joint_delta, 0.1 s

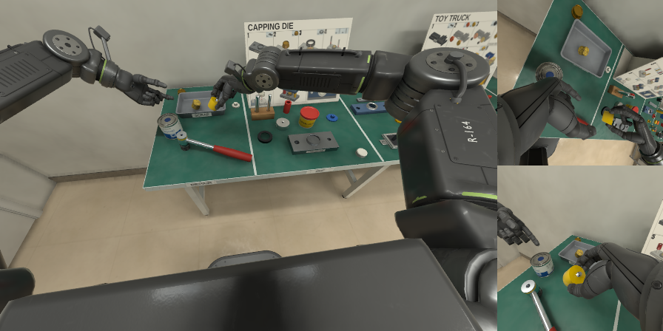R joints 98 31 -101 94 80 -32 75, 586 32 163, -11 63 -77, 98 17 0, 27, tips 13 19 105, 20 59 105, 5 58 105, -8 36 47, -18 35 43. L joints 98 49 -98 72 136 -66 78, 600 170 200, -18 -96 -21, -46 -10 88, 36, tips 12 -6 104, 13 -72 106, 6 -36 62, -8 -34 55, -18 -33 50. Torso joints 586. Base. Camera 124 -8 493, 54 -7 -84, -13 -99 0

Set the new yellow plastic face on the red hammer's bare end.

R450565550526597578431485t502515497i499492498m500494498r500499501l500500500 L484529502573541552609499t500500501i500500500m500500499r500500500l500500500 B500500500
